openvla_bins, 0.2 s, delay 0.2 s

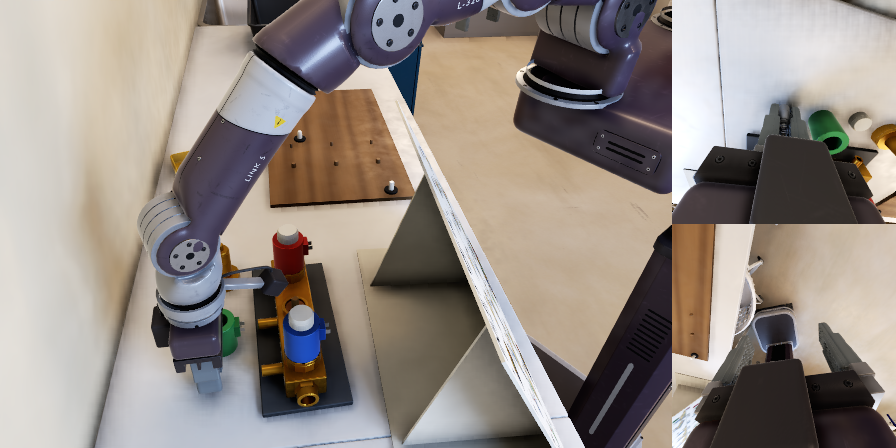R 305 -438 1123, -2 78 62, 77 -39 51, 94. L -154 183 639, -2 78 63, -17 -62 76, 16. Base. Camera 571, 2 -78 -63

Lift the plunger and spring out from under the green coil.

128 128 128 128 128 128 255 128 128 128 128 128 128 85 128 128 128
